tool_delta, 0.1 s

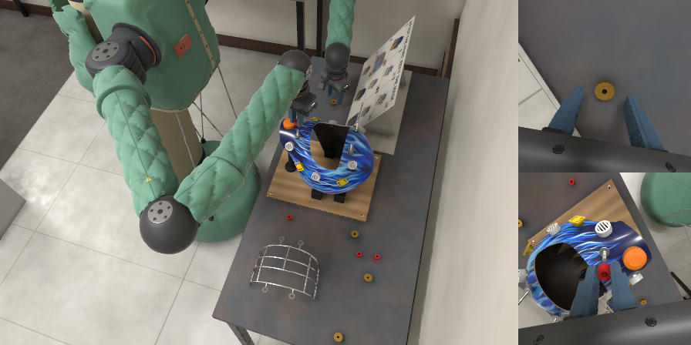R 11 996 791, 0 100 -1, -78 0 63, 15. L 163 1283 1120, 0 100 0, -57 0 82, 48. Base. Camera 2044, -8 85 53, 100 10 0

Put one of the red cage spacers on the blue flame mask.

R496500510500499501485 L500500500 B500500500
